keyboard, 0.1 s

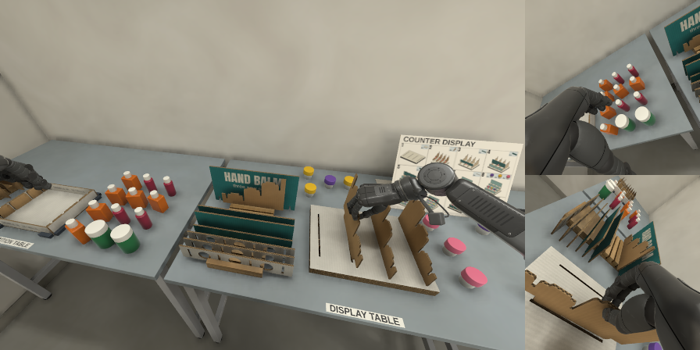R 299 492 414, -10 98 17, -97 -14 20, 0, tips 15 40 124, 24 55 125, 7 56 125, -10 43 56, -22 42 51. L -450 275 255, 0 100 0, 6 0 -100, 96, tips 15 12 123, 21 -106 124, 4 -106 125, -13 -107 122, -28 -104 102. Base. Head -3 39. Camera 1490, 0 62 78, 100 0 0

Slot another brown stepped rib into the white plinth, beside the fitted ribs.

-
